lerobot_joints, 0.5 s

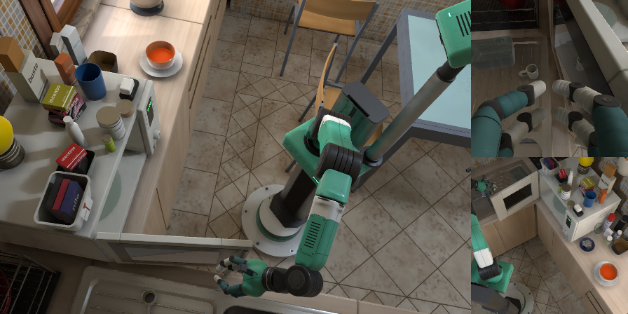R joints -35 44 67 129 -71 11, 671 206 306, 50 -54 -67, -73 -68 0, 7, tips 18 -11 147, 18 12 146, -18 12 146, -18 -11 147. Torso joints 905. Camera 833 315 1368, -34 -33 -88, -81 58 10
{"j1.pos": -35.3, "j2.pos": 44.3, "j3.pos": 66.6, "j4.pos": 128.8, "j5.pos": -70.8, "j6.pos": 10.9, "grip.pos": 5, "thumb_x.pos": 18.1, "thumb_y.pos": -11.3, "thumb_z.pos": 146.5, "index_x.pos": 18.4, "index_y.pos": 11.6, "index_z.pos": 146.5, "middle_x.pos": -18.4, "middle_y.pos": 11.9, "middle_z.pos": 146.5, "ring_x.pos": -18.4, "ring_y.pos": -11.5, "ring_z.pos": 146.6, "t1.pos": 905.0}

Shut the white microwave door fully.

{"j1.pos": -33.5, "j2.pos": 44.3, "j3.pos": 68.7, "j4.pos": 127.7, "j5.pos": -67.9, "j6.pos": 11.6, "grip.pos": 5, "thumb_x.pos": 18.1, "thumb_y.pos": -11.4, "thumb_z.pos": 146.6, "index_x.pos": 18.4, "index_y.pos": 11.5, "index_z.pos": 147.0, "middle_x.pos": -18.4, "middle_y.pos": 11.3, "middle_z.pos": 147.0, "ring_x.pos": -18.4, "ring_y.pos": -11.7, "ring_z.pos": 146.9, "t1.pos": 905.0}
